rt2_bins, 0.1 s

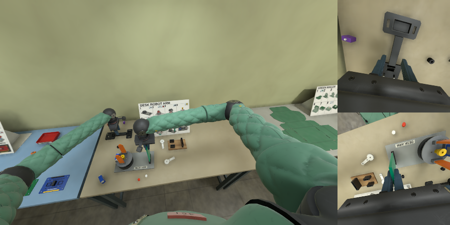R 532 75 180, 0 -1 -100, 3 100 -1, 5. L 794 338 53, 1 0 -100, -100 -1 -1, 42. Base. Camera 148 -8 843, 72 -10 -69, -14 -99 0

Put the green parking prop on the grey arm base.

0 128 128 126 128 128 128 254 128 128 128 128 128 128 158 128 128 128
